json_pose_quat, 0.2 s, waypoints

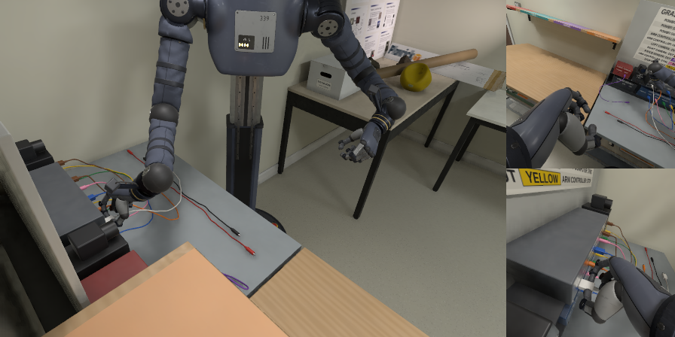R 493 -402 153, 27 -35 -90, -74 -67 4, 5, tips 22 32 106, 22 60 108, 6 45 63, -10 44 56, -22 42 51. L 359 253 294, -12 -75 -65, -99 16 -1, 13, tips 17 -27 107, 17 -67 108, 6 -44 74, -10 -40 66, -21 -39 60. Base. Camera 1105 -101 786, -80 10 -59, 8 99 6
{"right": {"position": [0.493, -0.402, 0.153], "rotation": [0.107, 0.892, -0.391, 0.198], "gripper": 0.005, "thumb": [0.022, 0.032, 0.106], "index": [0.022, 0.060, 0.108], "middle": [0.006, 0.045, 0.063], "ring": [-0.010, 0.044, 0.056], "little": [-0.022, 0.042, 0.051]}, "left": {"position": [0.359, 0.253, 0.294], "rotation": [0.317, 0.588, -0.692, 0.274], "gripper": 0.013, "thumb": [0.017, -0.027, 0.107], "index": [0.017, -0.067, 0.108], "middle": [0.006, -0.044, 0.074], "ring": [-0.010, -0.040, 0.066], "little": [-0.021, -0.039, 0.060]}, "base": [0.000, 0.000, 0.000]}

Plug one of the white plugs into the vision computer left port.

{"right": {"position": [0.494, -0.401, 0.154], "rotation": [0.108, 0.892, -0.389, 0.203], "gripper": 0.000, "thumb": [0.023, 0.045, 0.100], "index": [0.021, 0.044, 0.097], "middle": [0.006, 0.045, 0.064], "ring": [-0.010, 0.043, 0.056], "little": [-0.021, 0.041, 0.052]}, "left": {"rotation": [0.316, 0.592, -0.688, 0.276], "thumb": [0.017, -0.026, 0.107], "index": [0.018, -0.068, 0.108], "ring": [-0.010, -0.040, 0.067]}}
